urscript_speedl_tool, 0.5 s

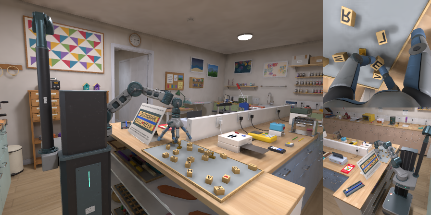R 103 363 1083, 0 100 0, -22 0 98, 20, tips 0 -19 158, 114 0 146, 0 20 158, -114 0 146. Base. Camera 417, 0 13 99, 100 -3 0

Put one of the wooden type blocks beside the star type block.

speedl(in_tool([0.127, -0.036, -0.130, 0.00, 0.00, 0.37]), a=5)
rq_move(246)
set_thumb([0.000, 0.000, 0.000])
set_index([0.000, 0.000, 0.000])
set_middle([0.000, 0.000, 0.000])
set_ring([0.000, 0.000, 0.000])
set_base([0.000, 0.000, 0.000])
